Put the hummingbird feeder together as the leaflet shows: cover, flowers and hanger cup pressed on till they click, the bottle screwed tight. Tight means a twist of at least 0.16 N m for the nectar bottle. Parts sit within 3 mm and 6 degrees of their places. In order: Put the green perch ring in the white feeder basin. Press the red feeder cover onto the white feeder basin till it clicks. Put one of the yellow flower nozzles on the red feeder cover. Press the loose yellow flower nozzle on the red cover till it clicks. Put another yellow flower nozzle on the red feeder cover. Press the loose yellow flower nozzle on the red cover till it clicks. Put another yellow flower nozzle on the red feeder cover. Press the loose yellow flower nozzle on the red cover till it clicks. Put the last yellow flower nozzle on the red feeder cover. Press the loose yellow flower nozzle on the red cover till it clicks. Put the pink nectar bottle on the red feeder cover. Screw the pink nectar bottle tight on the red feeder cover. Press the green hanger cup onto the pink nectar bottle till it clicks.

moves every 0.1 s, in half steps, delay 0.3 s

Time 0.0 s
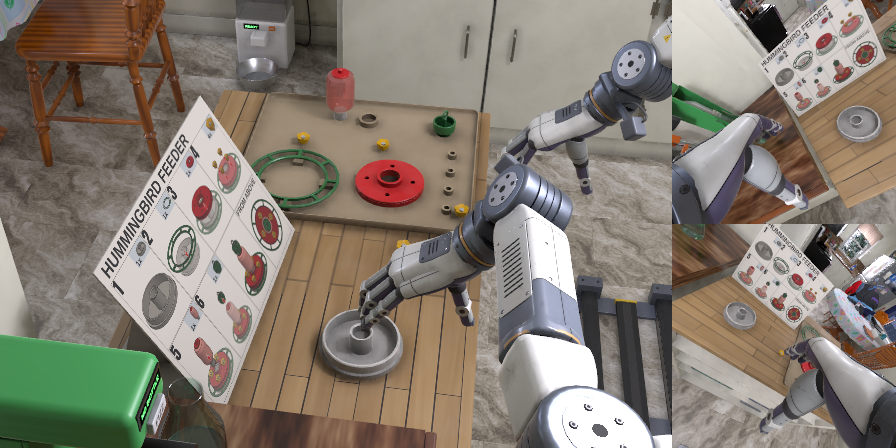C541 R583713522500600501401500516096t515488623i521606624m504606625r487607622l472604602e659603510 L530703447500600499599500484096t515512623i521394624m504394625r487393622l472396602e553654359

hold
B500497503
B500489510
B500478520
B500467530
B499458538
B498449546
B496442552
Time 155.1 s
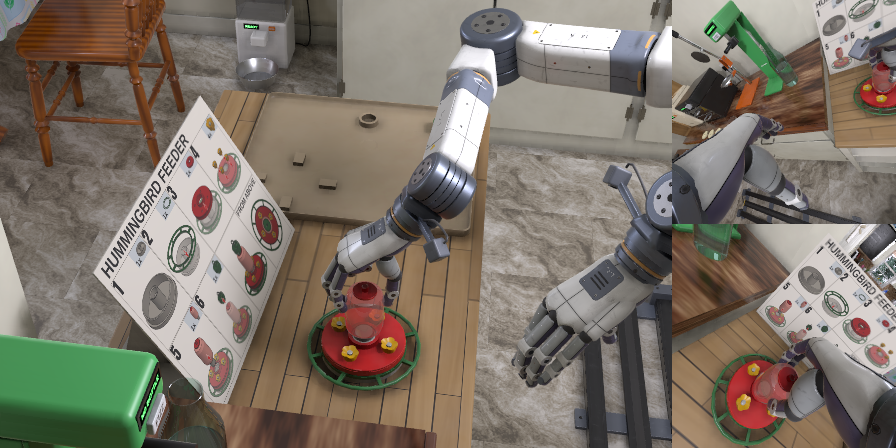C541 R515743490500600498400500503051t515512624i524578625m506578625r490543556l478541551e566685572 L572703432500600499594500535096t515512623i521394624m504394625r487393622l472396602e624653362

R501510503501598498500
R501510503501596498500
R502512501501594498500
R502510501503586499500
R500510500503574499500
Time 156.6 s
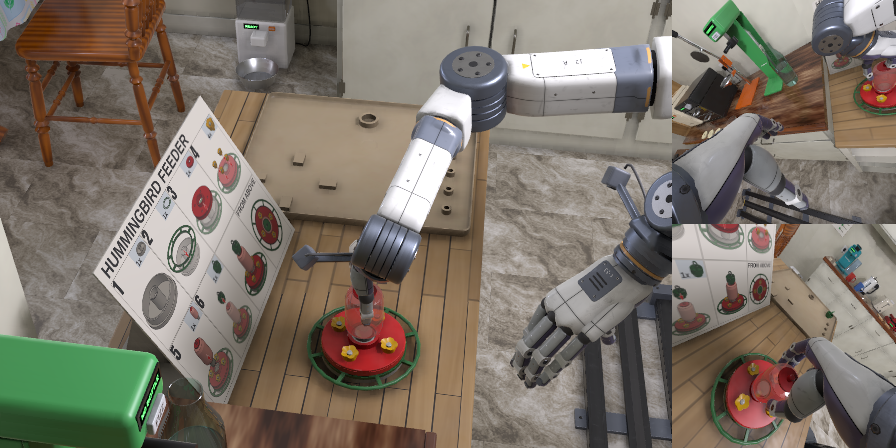C541 R515743490501600500493500600054t515510624i524579625m506579625r490543556l478541551e554682537 L572704432500600499594500535096t515512623i521394624m504394625r487393622l472396602e624653362

R500500500500404500500t500498500m500504500r500498507l501498506e508470566
R500500500498396499500t500501500r500500504
R500498500498396499500r500500504l500500503
R498498499499396502500r500500502l500500502
R498500499499394502500r500500502l500500502
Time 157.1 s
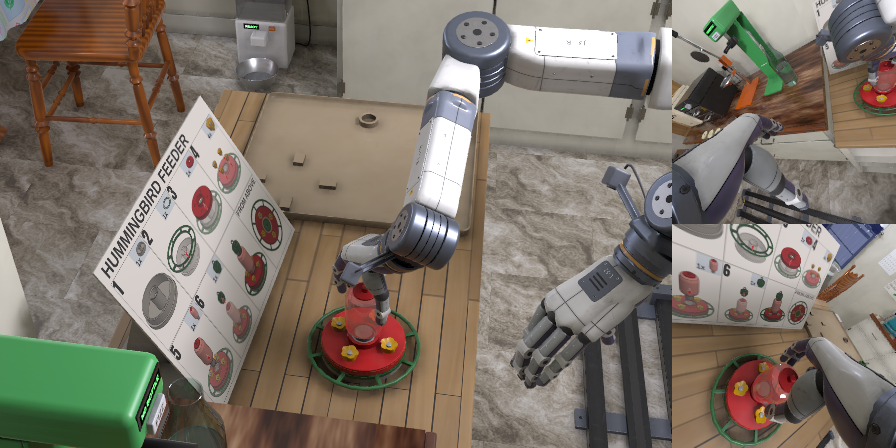C541 R515743490500600501434500576069t515504624i524588625m506588625r490541561l479540556e555673545 L572704432500600499594500535096t515512623i521394624m504394625r487393622l472396602e624653362

R501500498498394499500
R501500498498396499500r500499501e537492575 Le500498500
R498500499497404501500r500499501
R498500499497412501500
R500500500498420499500l500499501e516488523
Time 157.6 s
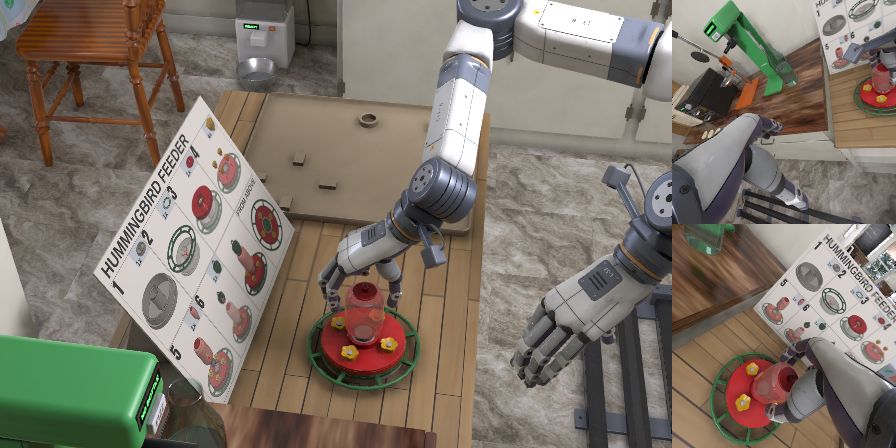C541 R515743490501600501401501489068t515505624i524588625m506588625r490541565l478540559e562671567 L572703432500600499594500535096t515512623i521394624m504394625r487393622l472396602e624653362

R497498501498430499500
R496498500498438499500
R497500501498440499500
R500500500498438499500
R498500499499436502500e495540496 Le499500502
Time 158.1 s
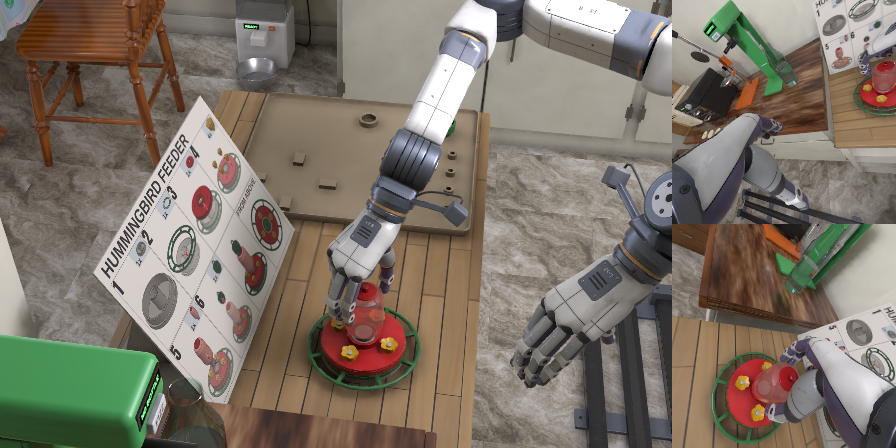C541 R515743490500600501434501425068t515505624i524588625m506588625r490540566l478539560e568668577 L572703432500600499594500535096t515512623i521394624m504394625r487393622l472396602e624653362

R501500498499434502500e493554488
R502500501500420500500e488562474
R502500501500406500500
R502502501498396499500
R501502498500394500500e461514410
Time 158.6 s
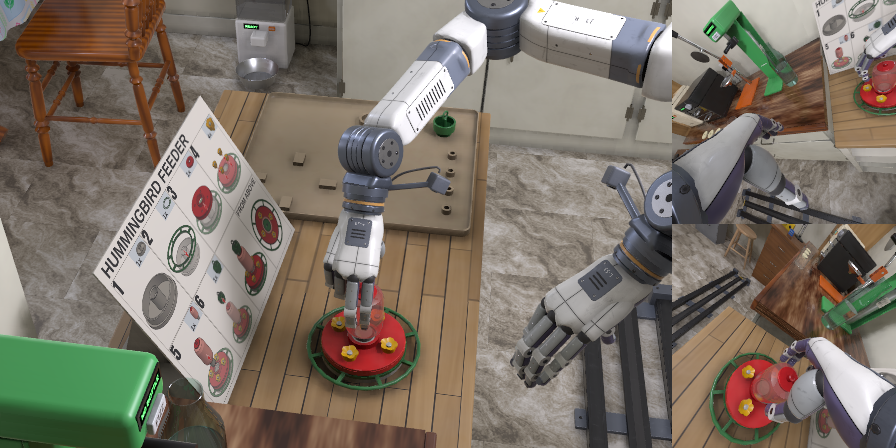C541 R515743490499600500486500401068t515505624i524588625m506588625r490540566l478539560e567675576 L572703433500600499594500535096t515512623i521394624m504394625r487393622l472396602e624653362

R501500498500406500500
R500498500502424501500
R499498502503446499500
R499498502503462499500
R499498502502478501500
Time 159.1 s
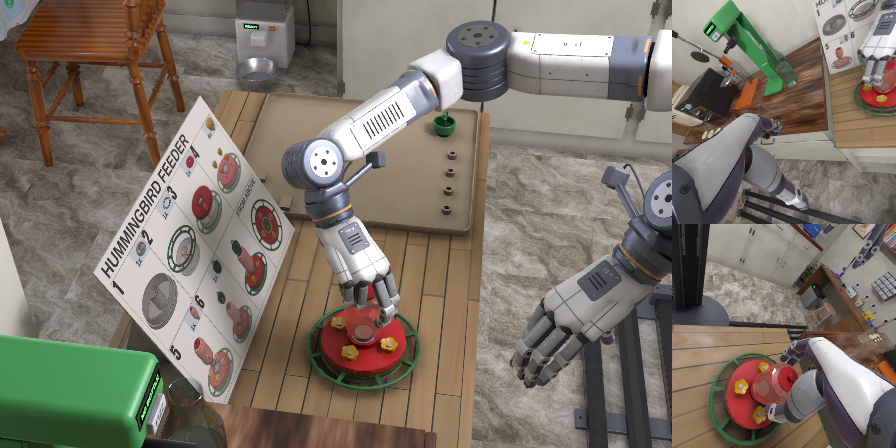C541 R515743490500600498562499421068t515505624i524588625m506588625r490540566l478539560e559683558 L572703432500600499594500535096t515512623i521394624m504394625r487393622l472396602e624652362

R500500500
hold
hold
Rt500504500i500496500m500496500
Rt500512500i500487500m500488500
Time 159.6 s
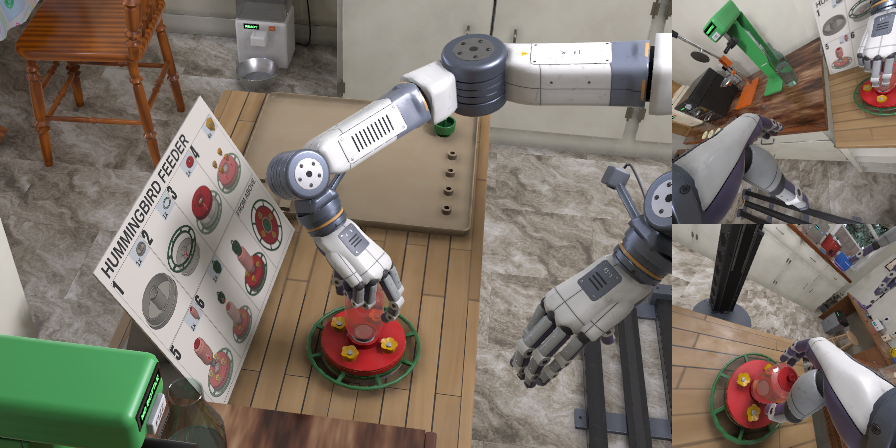C541 R515742490500600499583499444068t515505624i524588625m506588625r490540566l478539560e556683548 L572703432500600499594500535096t515512623i521394624m504394625r487393622l472396602e624652362

Rt500512500m500488500
Rt500501500i500499500m500499500
R500502500t500510499i499498500m500498499r500500499l501501499
R500506500t501522497i499492499m500492498r500500497l501500497
R500512500t502530494i499487498m500487496l501500497
R501516498r500500497l501500497
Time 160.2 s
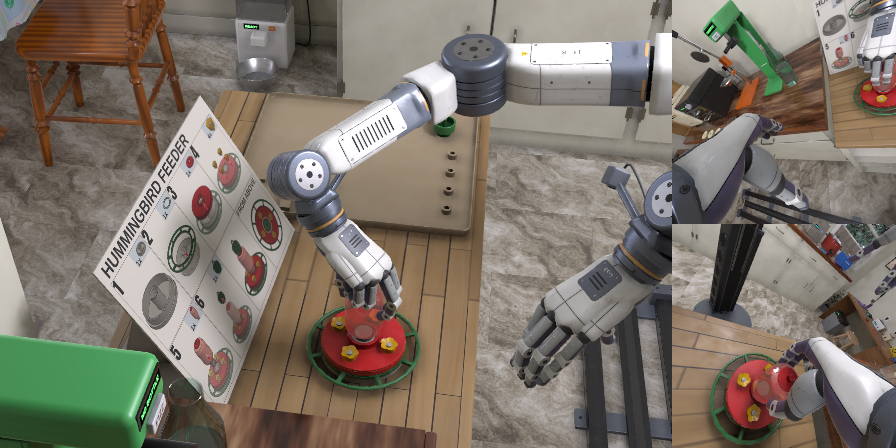C541 R515743490500600499582499443053t515511625i524579625m506580626r490540566l478539560e556683548 L572703432500600499594500535096t515512623i521394624m504394625r487393622l472396602e624652362

R501516498t502531493i499484497m500484496r500500497l501501497
R500516500m500485497
Ri498485498r500500497l500500498
R500516500501520498500l500500498
R500516500501546498500t502530493i498486498m500486497r500501497l500500498
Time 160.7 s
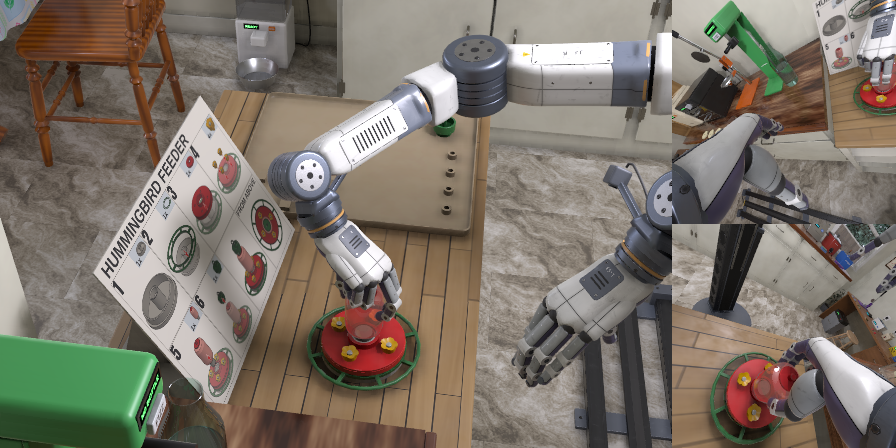C541 R515743490500600499582500443050t515513624i524578625m506579624r490540561l479540555e556684548 L572703433500600499594500535096t515512623i521394624m504394625r487393622l472396602e624652362

R499516502501574498500
R497516501500592500500t502529494i498487498m500487497l500501499
R497516501500598500500r499501499l500501499
R496516503501600498500t502528495m500488498
R496518503501600498500t502527495i498488498r499501499l500501499
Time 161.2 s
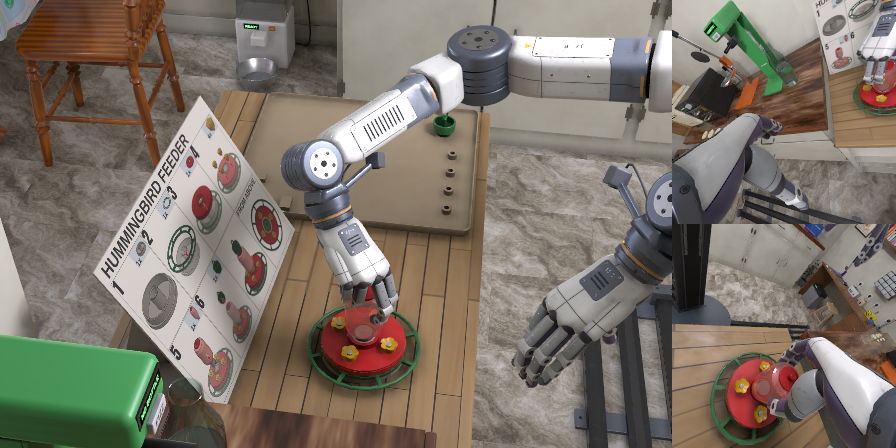C541 R515743490500600500555500417050t515513624i524578625m506579624r491541557l479540552e559684557 L572703432500600499594500535096t515512623i521394624m504394625r487393622l472396602e624653362

R496518503500600500500r500501499
R496518503500598500500
R497518505503596504500
R497518505504596502500t501526495m499489498
R496518503499604497500r500501500
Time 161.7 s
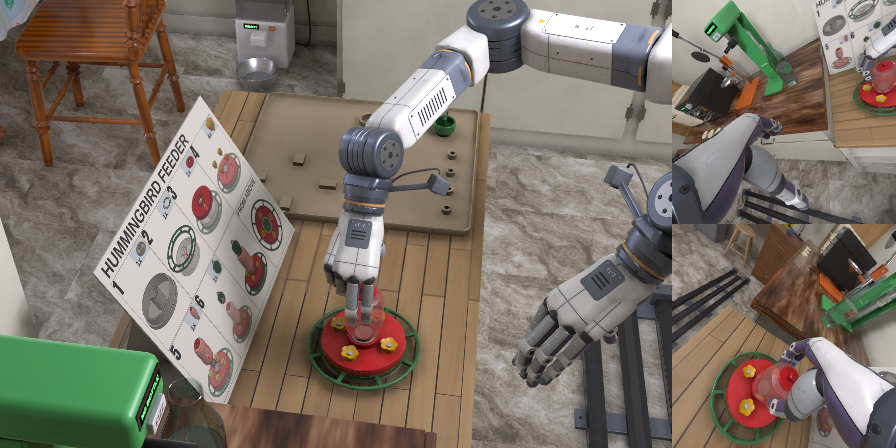C541 R515743490499600500470500405050t516513624i524578625m506579625r490542556l478541551e568682576 L573703432500600499594500535096t515512623i521394624m504394625r487393622l472396602e624653362

R496520503497608496500
R496520505498606499500t502527495
R497518505501604498500
R497518505501594498500
R498520504501580498500
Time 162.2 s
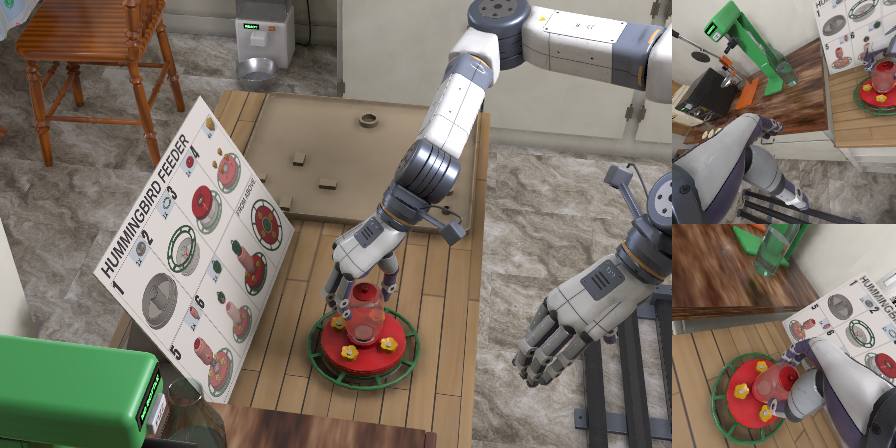C541 R515744490500600499407500464050t515513624i524578625m505579625r490543556l478541551e568681577 L573703432500600499594500535096t515512623i521394624m504394625r487393622l472396602e624653362

R500520504501564498500
R500518504501552498500
R500518504501544498500
R500518504501542498500
R500520504501542498500
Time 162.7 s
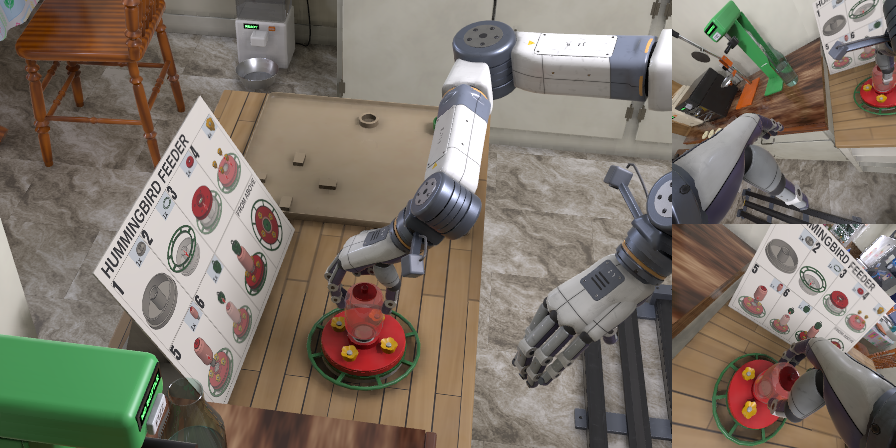C541 R516744490499600498406500534050t515513624i524578625m505579625r490543556l478541551e562687564 L572703432500600499594500535096t515512623i521394624m504394625r487393622l472396602e624652362

R500520504502542496500
R500518504502542496500
R500518504502542496500
R501518503501542498500
R501518503501542498500
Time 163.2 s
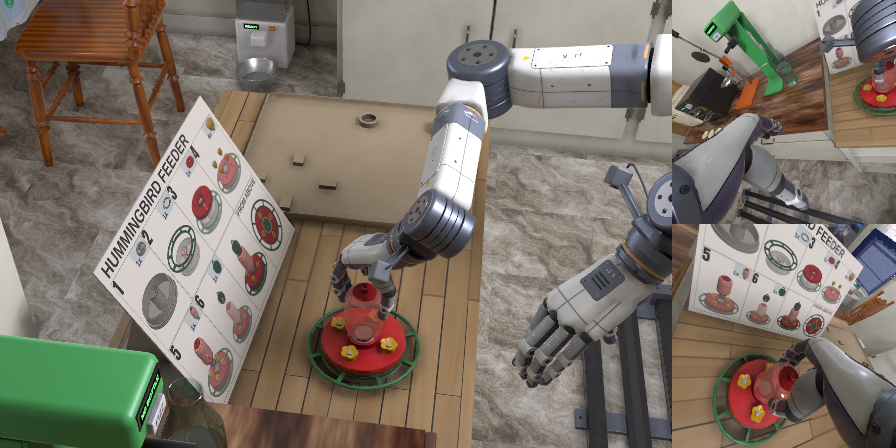C541 R516744490499600498425501566050t514513624i524578625m505579625r490543556l478541551e559690555 L572703432500600499594500535096t515512623i521394624m504394625r487393622l472396602e624652362

R502518505501536498500
R502518505502526496500t507527496m500488498
R501518503502520496500
R501518503501516498500
R497502501500498500500
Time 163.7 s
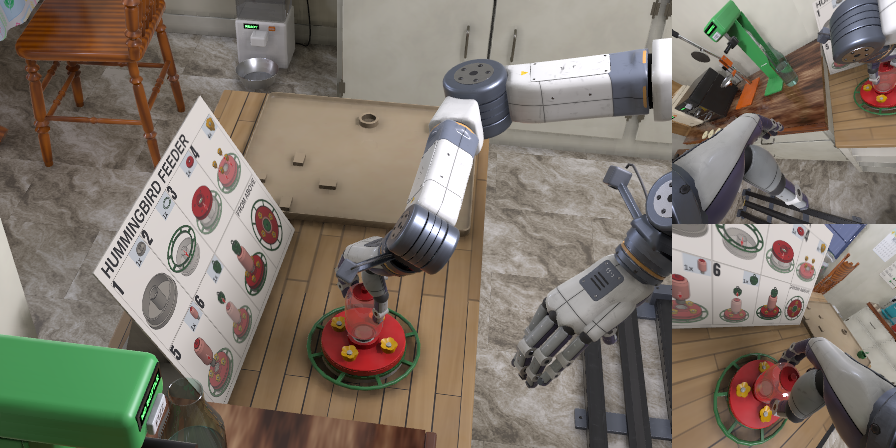C541 R515744490498600498451500587050t512514624i525578625m506579625r490543556l478541551e558693547 L572703432500600499594500535096t515512623i521394624m504394625r487393622l472396602e624652362

Rt509527495
hold
hold
hold
R498502504t503520497i498490499m500491498
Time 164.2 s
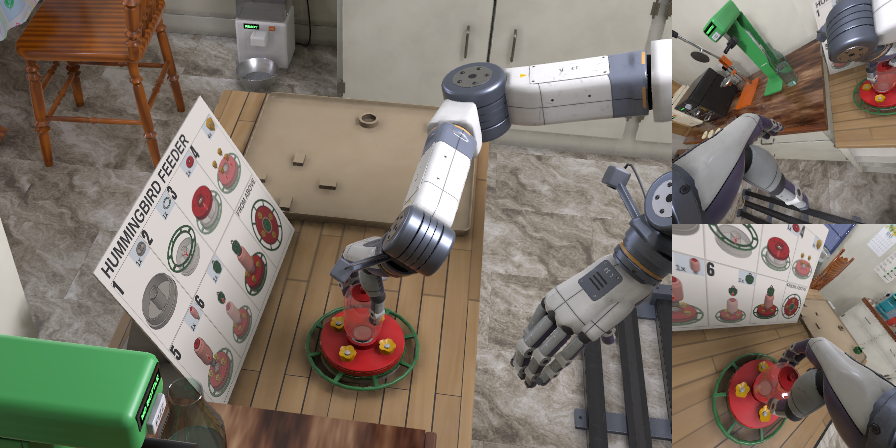C541 R515744490498600499453500588050t515513624i524578625m506579625r490543556l478541551e558693545 L572703432500600499594500535096t515512623i521394624m504394625r487393622l472396602e624653362

R498498504t501507500i499497500m500497500e496484503
R499498502t500499500i500501500m500501500e496482503
R500494500t499497500i500503500m500503500e496482500
R500478500t499496500i500505500m500505500e495472502
R502460501t499492500i500509500m500509500r500498503l500500503e493456505
R502448501t500494500i500507500m501507500r500499503l500499503e493446505
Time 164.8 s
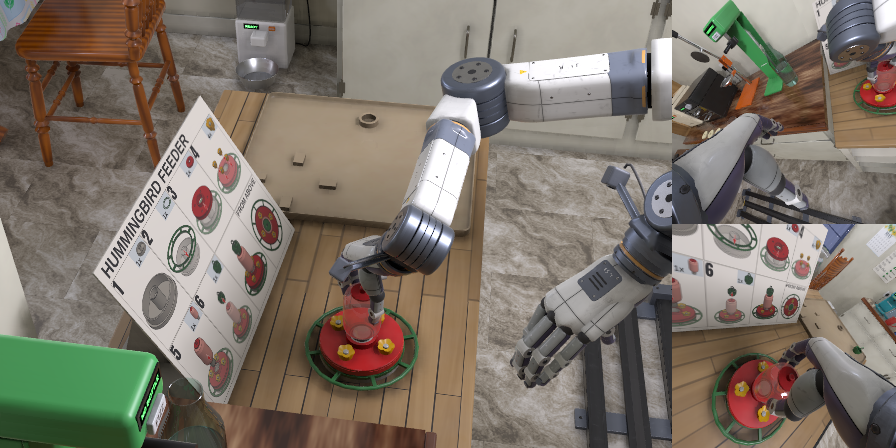C541 R515743490498600499454500589053t516512625i524579625m505579625r490543556l478541551e557691546 L572703432500600499594500535096t515512623i521394624m504394625r487393622l472396602e624652362

R502446505t500497500m501504500r500498507l501498506e494436508
R507454528500498500500r500500504l500499503e500432531
R515468556501496498500t500501500r500500504l500500503e509440555
R524482583501496498500r500500502l500500502e524442580
R530490599500496500500r500500502e534444592
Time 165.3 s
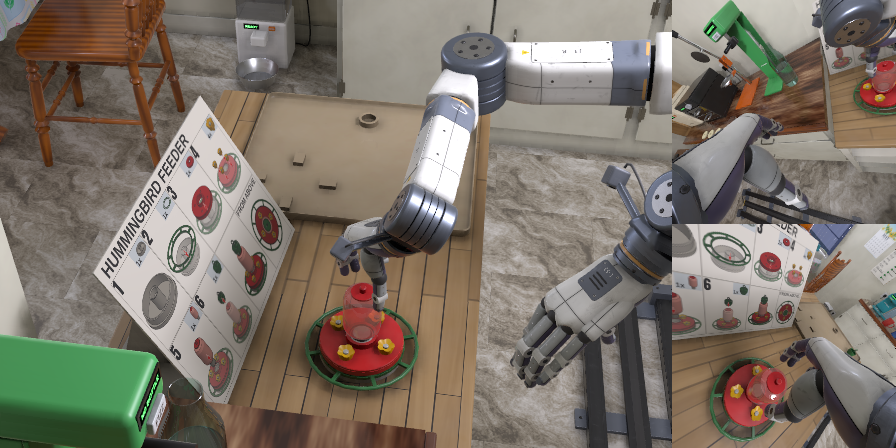C541 R515735490498600499454500589069t515504625i524588625m506588625r490542559l478541554e555679547 L572703432500600499594500535096t515512623i521394624m504394625r487393622l472396602e624652362

R535500608501496498500e543466599
R535502608501496498500r500499501l501500501e552488603
R535504608501496498500r500499501
R533504607501496498500r500499501l500499501
R533508607501494498500
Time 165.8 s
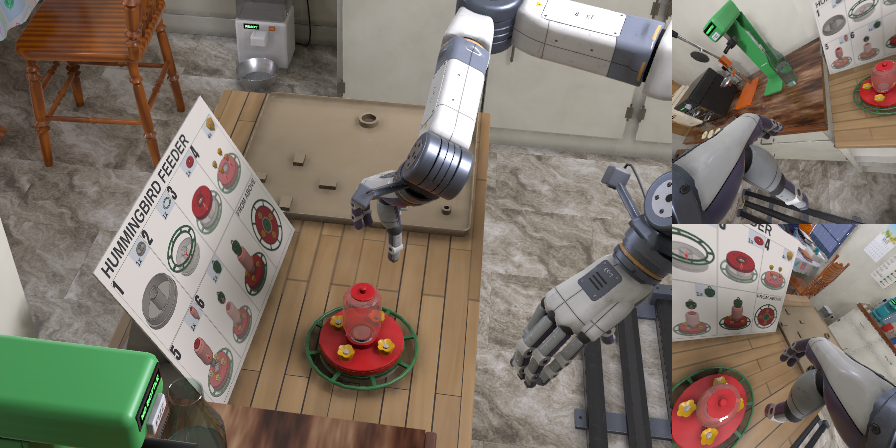C541 R522729512498600499450500587069t515505625i524589625m506589625r490541565l478540558e562665567 L572703433500600499594500535096t515512623i521394624m504394625r487393622l472396602e624653362

R533510607
R535510608500496500500
R535510608500496500500
R533512607500496500500
R531512606503496499500
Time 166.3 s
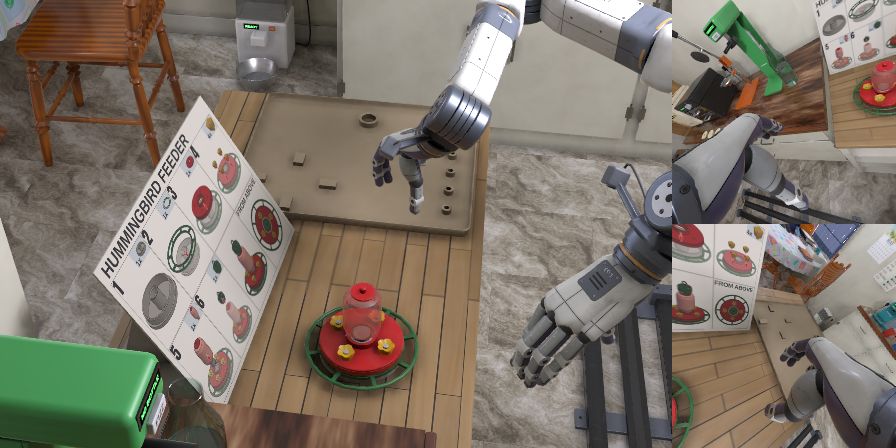C541 R531730540499600499447500585069t515505625i524589625m506589625r490540566l478539560e581668593 L572703432500600499594500535096t515512623i521394624m504394625r487393622l472396602e624653362

R531512606503494499500
R532514604
R533514607500496500500
R533512607500496500500
R533514607502496501500
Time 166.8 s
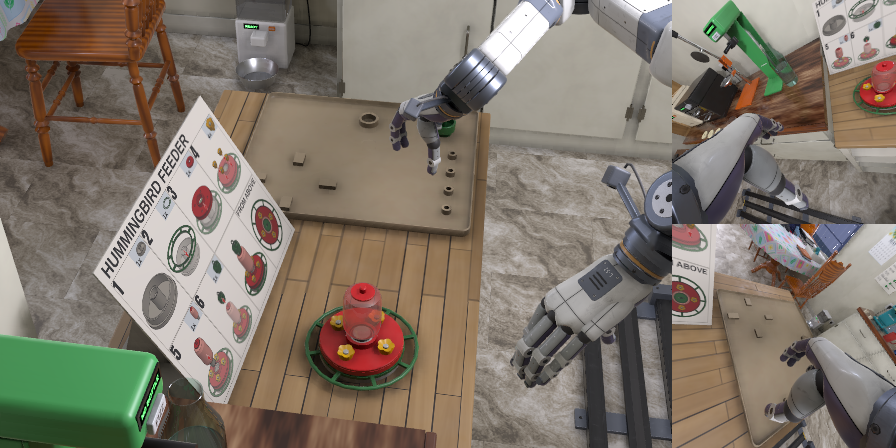C541 R539733566500600500444500583069t515505625i524589625m506589625r490540566l478539560e609674610 L572703433500600499594500535096t515512623i521394624m504394625r487393622l472396602e624653362

R534516605502496501500e597506507
R533516607500496500500e589508501
R534518605500494500500e580506496
R534518605e570506494
R533520602502496501500
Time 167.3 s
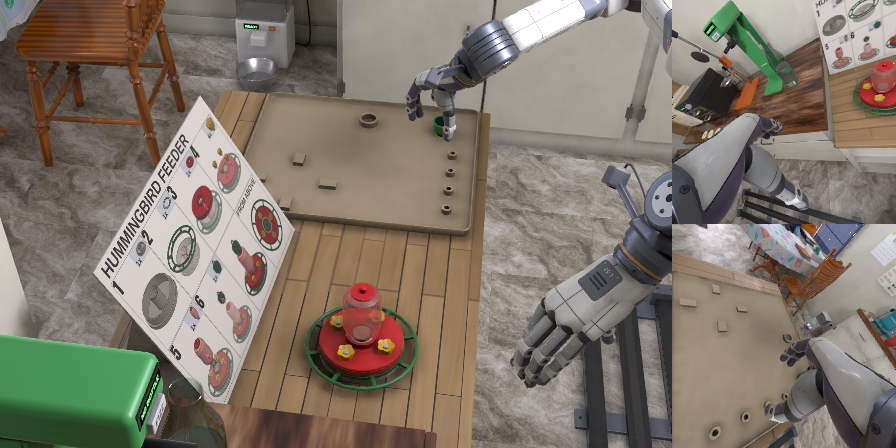C541 R548737597500600500440500580069t515505625i524589625m506589625r490540566l478539560e637677615 L572703432500600499594500535096t515512623i521394624m504394625r487393622l472396602e624653362

R528522594502496501500
R524524578500496500500
R517528557
R509534536
R504532515502500501500
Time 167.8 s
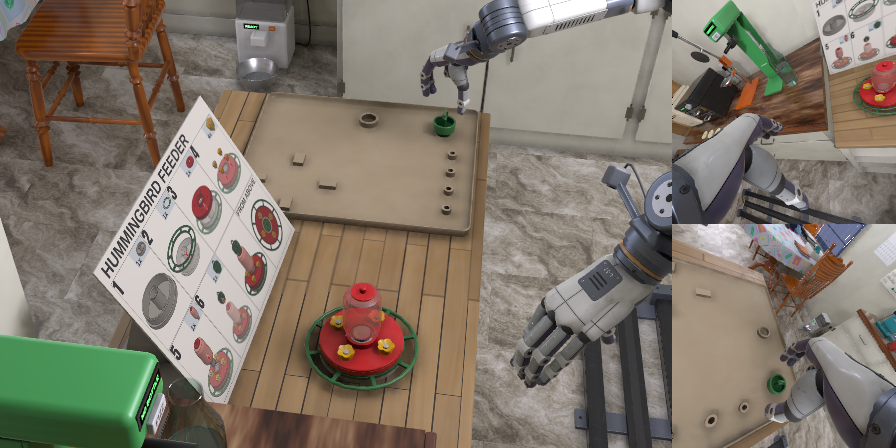C541 R556742621501600500437500577069t515505625i524589625m506589625r490540566l478539560e654677614 L572703432500600499594500535096t515512623i521394624m504394625r487393622l472396602e624653362

R500524504e498512499
R500514500
R500506500500500500500
R500500500
hold
